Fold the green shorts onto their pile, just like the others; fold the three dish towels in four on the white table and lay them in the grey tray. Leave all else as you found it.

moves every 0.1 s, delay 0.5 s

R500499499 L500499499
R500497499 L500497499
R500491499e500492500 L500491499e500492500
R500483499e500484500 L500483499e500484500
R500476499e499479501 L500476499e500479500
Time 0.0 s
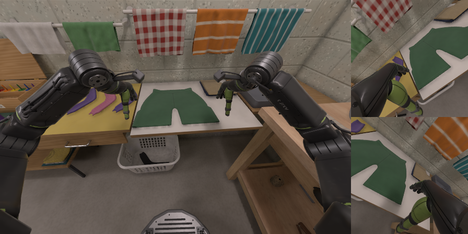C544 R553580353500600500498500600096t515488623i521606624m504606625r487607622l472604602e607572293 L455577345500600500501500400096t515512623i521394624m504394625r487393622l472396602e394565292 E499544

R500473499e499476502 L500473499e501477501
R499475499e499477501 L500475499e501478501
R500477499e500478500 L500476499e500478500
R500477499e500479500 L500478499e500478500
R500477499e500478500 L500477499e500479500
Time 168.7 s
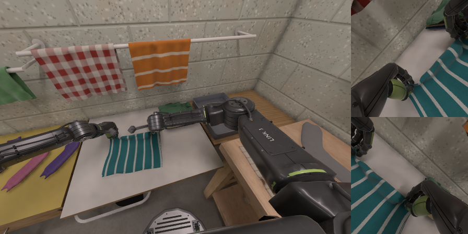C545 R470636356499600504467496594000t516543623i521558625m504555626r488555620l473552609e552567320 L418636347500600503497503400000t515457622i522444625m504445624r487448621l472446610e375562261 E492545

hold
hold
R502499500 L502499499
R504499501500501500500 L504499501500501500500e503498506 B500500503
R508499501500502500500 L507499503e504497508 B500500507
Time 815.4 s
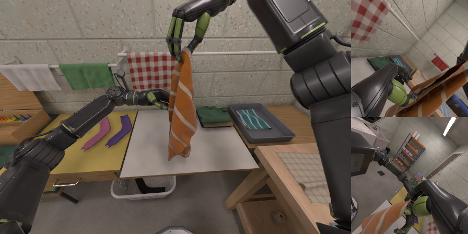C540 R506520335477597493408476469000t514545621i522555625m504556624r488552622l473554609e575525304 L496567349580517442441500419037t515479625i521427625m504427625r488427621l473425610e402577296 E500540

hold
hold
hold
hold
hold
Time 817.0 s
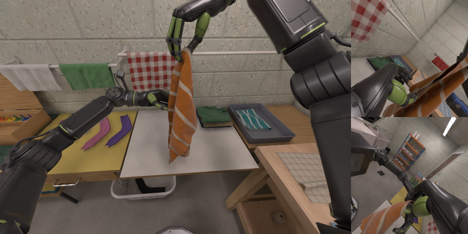C540 R506520335477597493408476469000t514545621i522555625m504556624r488552622l473554609e575525304 L497567347581518444443500418037t515479625i521427625m504427625r488427621l473425610e400577294 E500540

L506499496500498500500
L506499497500498500500
L506499497
L506499498500499500500
hold
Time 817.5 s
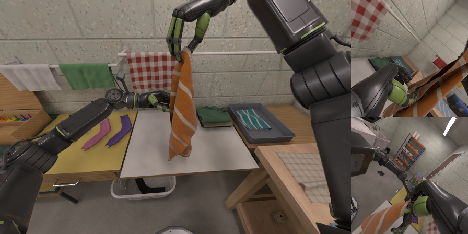C540 R506520335477597493408476469000t514545621i522555625m504556624r488552622l473554609e575525304 L499567345583518447446501416037t515479625i521427625m504427625r488427621l473425610e398578293 E500540

hold
hold
hold
L502498498500498500500t500499500i500501500m500501500l500501500
L503498497500496500500r500503500l500504500
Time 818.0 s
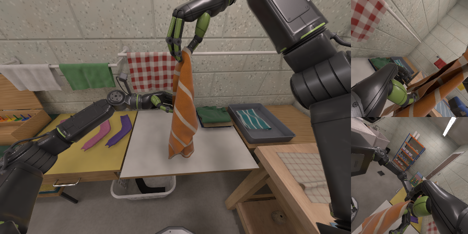C540 R506520335477597493408476469000t514545621i522555625m504556624r488552622l473554609e575525304 L501567344584518449448500414037t515479625i521427625m504427625r488427621l473425610e398577293 E500540

L504499497500494500500i500501500m500501500r500501500l500501500
L504499497500493500500t500499500r500503500l500503500
L504499497500493500500i500501500m500501500r500499500l500499500
L504499497500494500500t500499500r500502500l500502500
L504499498500494500500i500501500m500501500r500499500l500499500
L504499498500495500500e496492499
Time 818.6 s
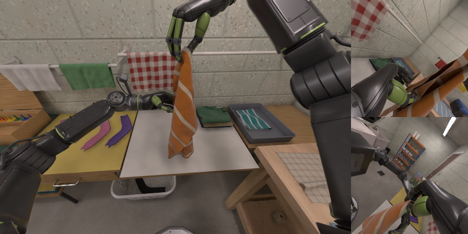C540 R506520335477597493408476469000t514545621i522555625m504556624r488552622l473554609e575525304 L502567344586518451451500413036t515478625i521428625m504428625r488428621l473426610e398577292 E500540

Lr500499500e498494500
L501499498
hold
hold
hold
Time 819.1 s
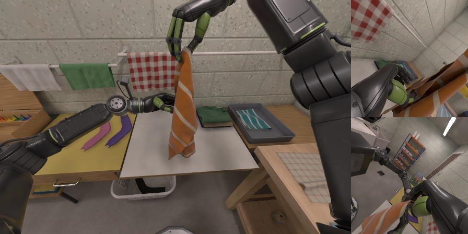C540 R506520335477597493408476469000t514545621i522555625m504556624r488552622l473554609e575525304 L504567344591517462461500408034t515477625i521429625m504429625r488430621l473428610e394574291 E500540

hold
Lt500494500i500505500m500505500r500505500l500504500
hold
Lt500498500i500501500m500501500r500506500l500506500
Lt500493498i500503499m500502499r500506500l500507500
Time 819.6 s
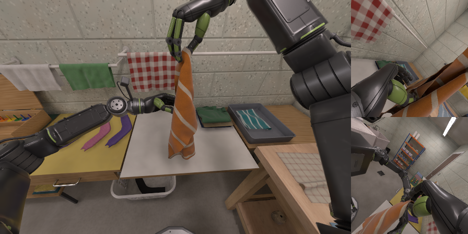C540 R506520335477597493408476469000t514545621i522555625m504556624r488552622l473554609e575525304 L505567344592517464464500407033t515477625i521429625m504429625r488429622l473427610e394573290 E500540

Lt500495500i500505500m500505500
Lt500496500i500504500m500505500
Li500503501m500504501
Lt500497499i500502500m500501500r500504500l500504500
Lt501491497i500505498m500502499r500505500
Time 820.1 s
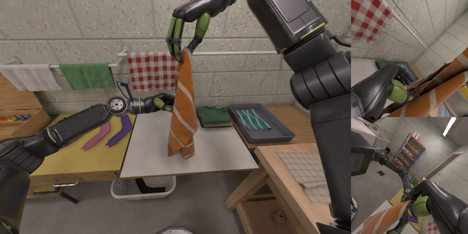C540 R506520335477597493408476469000t514545621i522555625m504556624r488552622l473554609e575525304 L505567344592517464463500407024t515472625i521433625m504434625r488434622l472431610e394573290 E500540

Lt500496501i500505500m500505500r500503500
Lt499499501r500501500
Lt499503501i500500501m500501500r500501500l500502500
Lt500493498i500504499m500503499r500506500l500506500
Lt501486495i500507497m500504498
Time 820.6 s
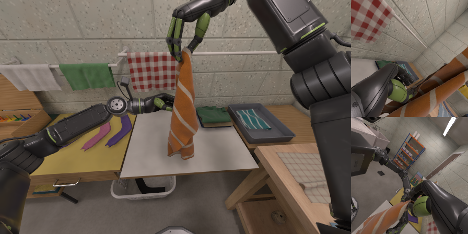C540 R506520335477597493408476469000t514545621i522555625m504556624r488552622l473554609e575525304 L505567344592517464463500407013t515466624i521439625m504439625r488440622l472439610e394573290 E500540

Lt500497500i500505500m500504500r500505500l500506499
Lt500504502m500504501r500505500l500506499
Lt500505502i500498501r500505500
Li500497500m500505500
Lm500506500
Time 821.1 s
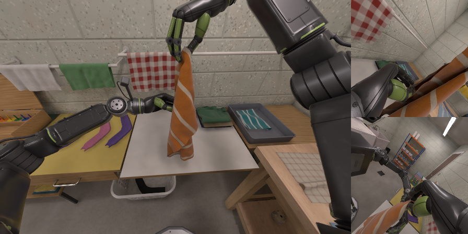C540 R506520335477597493408476469000t514545621i522555625m504556624r488552622l473554609e575525304 L505567344592517464463500407002t515460623i521444625m504444625r487446622l472444610e394573290 E500540

Lt500495499i500504499m500501499
Lt501487496i500509498m500501499
Lt502480492i499513496m501503497
Lt502479492i499511496
Li499511495
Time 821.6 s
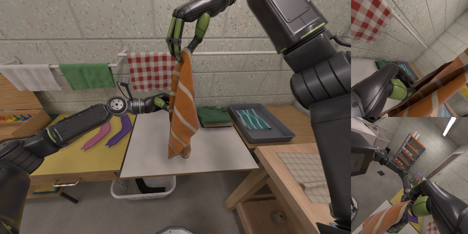C540 R506520335477597493408476469000t514545621i522555625m504556624r488552622l473554609e575525304 L505567344592517464463500407002t515463625i521444626m504450626r487453622l472451609e394573290 E500540

hold
Lm500506497
hold
hold
hold
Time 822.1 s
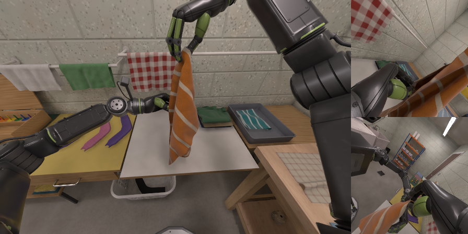C540 R506520335477597493408476469000t514545621i522555625m504556624r488552622l473554609e575525304 L505567344592517464463500407000t516459624i521447626m504449625r488453622l472451609e394573290 E500540

hold
hold
hold
hold
hold
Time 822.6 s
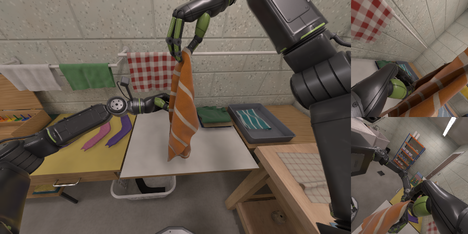C540 R506520335477597493408476469000t514545621i522555625m504556624r488552622l473554609e575525304 L505567344592517464463500407000t516458624i522446625m504449626r488453622l472451609e394573290 E500540

hold
hold
hold
hold
hold
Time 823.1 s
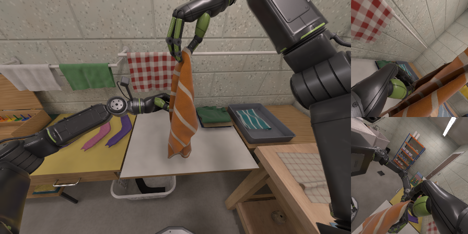C540 R506520335477597493408476469000t514545621i522555625m504556624r488552622l473554609e575525304 L505567344592517464463500407000t516458624i522446625m504449626r488453622l472451609e394573290 E500540

hold
hold
hold
hold
hold
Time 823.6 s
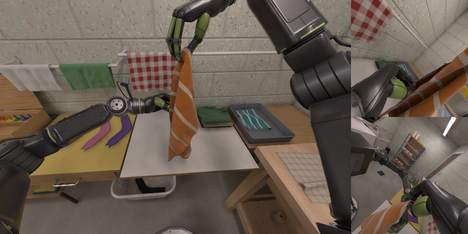C540 R506520335477597493408476469000t514545621i522555625m504556624r488552622l473554609e575525304 L505567344592517464463500407000t516458624i522446625m504449626r488453622l472451609e394573290 E500540

hold
hold
hold
hold
hold
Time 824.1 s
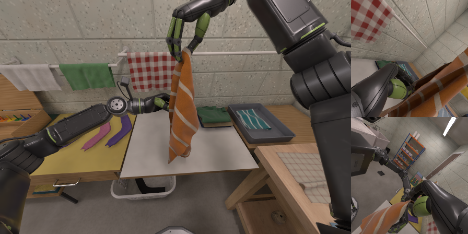C540 R506520335477597493408476469000t514545621i522555625m504556624r488552622l473554609e575525304 L505567344592517464463500407000t516458624i522446625m504449626r488453622l472451609e394573290 E500540

hold
hold
hold
hold
hold
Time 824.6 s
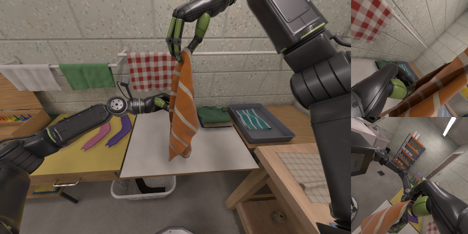C540 R506520335477597493408476469000t514545621i522555625m504556624r488552622l473554609e575525304 L505567344592517464463500407000t516458624i522446625m504449626r488453622l472451609e394573290 E500540

L501498499500499500500t501485493i498510496m500505497r500499500l500499501
L501498499500498500500t500494497i499503498m500499498r500494500l499494501
L501499499500498500500t499506500i500495500m500492500r500490500l500488500
L501499499500497500500t500507501i500495500r500490500l501492500
L501499499500497500500t500514501i500489500m500487501r500489500l500490500
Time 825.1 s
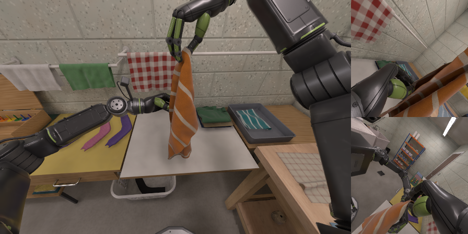C540 R506520335477597493408476469000t514545621i522555625m504556624r488552622l473554609e575525304 L505567344592517464463500407000t516458624i522446625m504449626r488453622l472451609e394573290 E500540

L500499499500497500500t500508501i500494500m500493500r500492500l500493500
L500499499500498500500t500508500i500493500m500493500r500491500l500493500
L501499499501498500500l501493500
hold
hold
